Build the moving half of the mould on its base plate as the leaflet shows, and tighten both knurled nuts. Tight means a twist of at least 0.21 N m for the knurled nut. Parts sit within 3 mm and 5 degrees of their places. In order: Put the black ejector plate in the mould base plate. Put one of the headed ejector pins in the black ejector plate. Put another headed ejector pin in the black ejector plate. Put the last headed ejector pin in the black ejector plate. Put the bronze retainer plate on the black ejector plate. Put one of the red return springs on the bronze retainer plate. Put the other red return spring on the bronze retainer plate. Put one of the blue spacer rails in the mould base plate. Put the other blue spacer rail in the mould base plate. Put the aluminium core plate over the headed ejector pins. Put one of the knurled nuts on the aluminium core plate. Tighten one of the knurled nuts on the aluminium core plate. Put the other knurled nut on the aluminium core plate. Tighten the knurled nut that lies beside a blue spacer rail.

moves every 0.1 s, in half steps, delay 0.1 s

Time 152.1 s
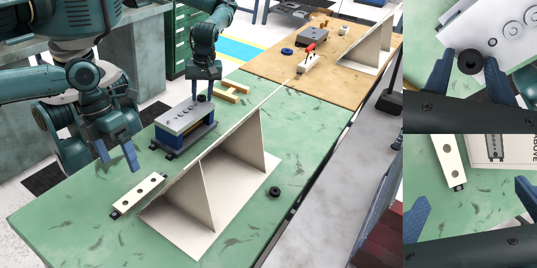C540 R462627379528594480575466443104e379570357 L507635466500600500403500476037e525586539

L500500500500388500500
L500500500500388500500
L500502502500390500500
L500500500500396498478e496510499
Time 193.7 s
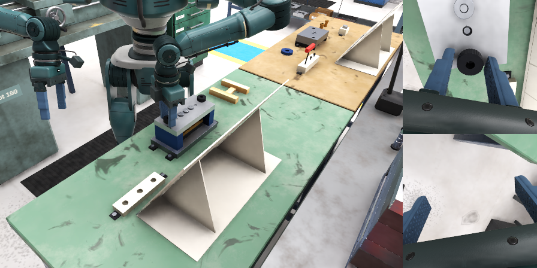C540 R407627426502594466505466406104e337570475 L484635435500600500554500416038e552560460

L500500500500454500500
L500500500500412500500
L500500500500392500500
L500500500500390500500e500502500
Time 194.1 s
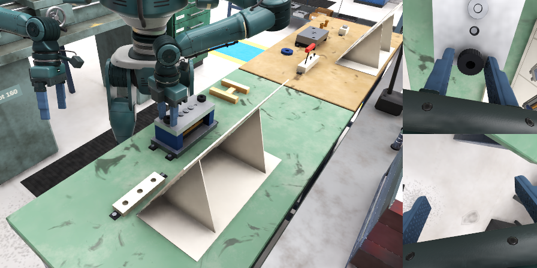C540 R407627426502594466505466406104e337570475 L484635435500600500585500447038e552561460

L500500500500388500500
L500500500500388502500
L500500502500388502500
L500500500502388500500e500502500
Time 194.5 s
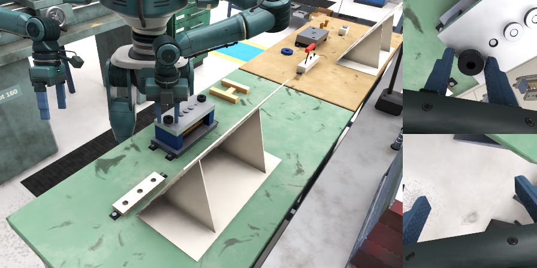C540 R407627426502594466505466406104e337570475 L484635435500600500596500527038e553562460

L500500500502388500500
L500500500500390500500
L502500500500390500500
L502500500500388502500
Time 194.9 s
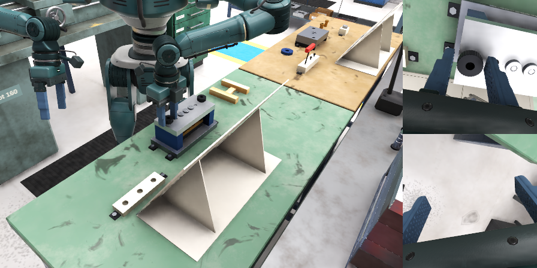C540 R407627426502594466505466406104e337570475 L484635435500600500546500589038e553563460

L500500500500388502500e504504503
L498500500500390500500
L498500500500388500500
L500502500500388500500
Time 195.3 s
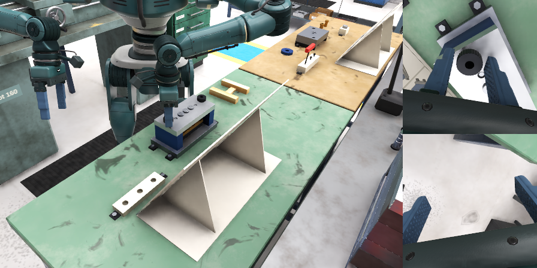C540 R407627426502594466505466406104e337570475 L484635435500600500465500594038e553565461

L502500500500388500500
L500500500502388500500e500504500
L500500500500388502500
L500500500500390500500
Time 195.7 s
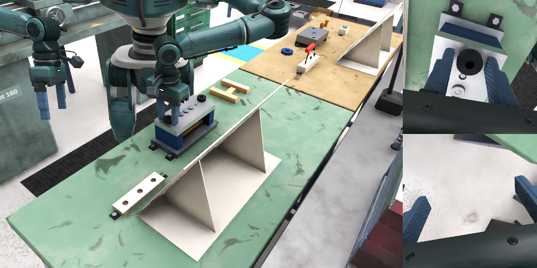C540 R407627426502594466505466406104e337570475 L484635435500600500407500537038e553566461

L500500500500390500500
L498500500500388500500
L500502500500388500500e504506503
L500500500500388502500
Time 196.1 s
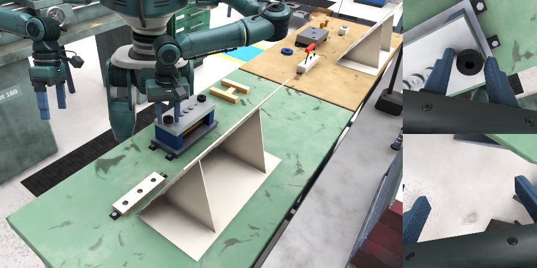C540 R407627426502594466505466406104e337570475 L484635435500600500410500456038e553569461

L500500500500390502500
L500500500502398500478
L500500500502434500500
L500500500
